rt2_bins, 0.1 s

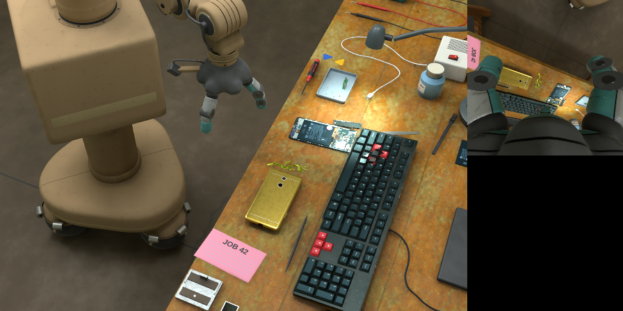R 225 -515 179, 0 1 -100, 76 64 0, 129, tips 0 -75 120, 65 37 120, -65 37 120. Camera -65 -1401 1080, 21 62 -75, 94 -35 -2

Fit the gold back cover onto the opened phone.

0 132 118 124 128 128 113 5 128 128 128 128 128 128 128 128 128
